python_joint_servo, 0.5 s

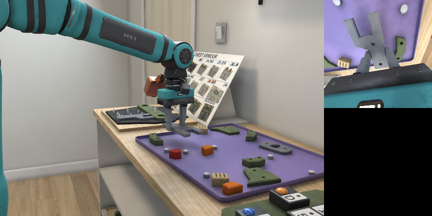R joints -29 -1 108 0 73 -82, 561 282 55, 0 0 -100, -93 -37 0, 39. Base. Camera 372 -739 333, 14 97 -21, 99 -14 0
arm.servo_j([-0.513, -0.020, 1.882, 0.002, 1.276, -1.432])
arm.gripper.move(0.039)
base.move(0.000, 0.000, 0.000)

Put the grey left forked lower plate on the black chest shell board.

arm.servo_j([-0.747, 0.026, 1.765, 0.000, 1.353, -1.667])
arm.gripper.move(0.029)
